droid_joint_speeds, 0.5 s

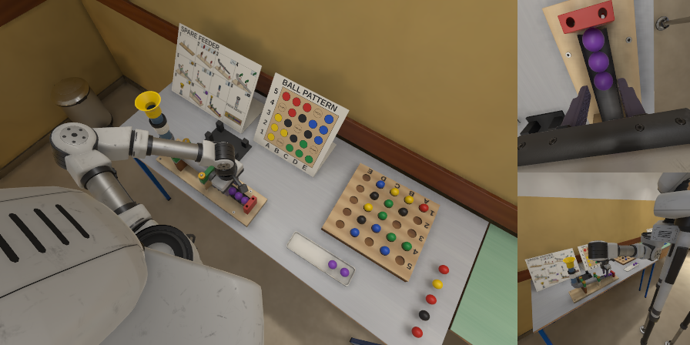R joints -64 104 112 134 95 65 42, 576 12 842, 0 0 -100, -93 36 0, 42. Torso joints 668. Base. Camera 206 -206 1770, 44 13 -89, 27 -96 -1

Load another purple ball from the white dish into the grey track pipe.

[0.38, 0.01, -0.13, 0.16, -0.03, 0.09, -0.54, 0.57, 0.000, 0.000, 0.000, 0.000]
